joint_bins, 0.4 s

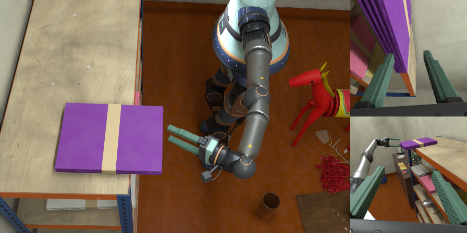R joints 74 38 6 133 -71 79 40, 250 -102 458, 28 96 -7, 93 -29 -22, 80. L joints -28 101 37 15 -11 100 11, 373 675 349, 86 -49 -11, 10 -5 99, 49. Torso joints 434. Camera 440 1256 1390, -6 -52 -85, -100 0 7

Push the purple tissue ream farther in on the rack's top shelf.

128 128 128 128 128 128 127 255 144 119 135 172 102 80 139 157 128
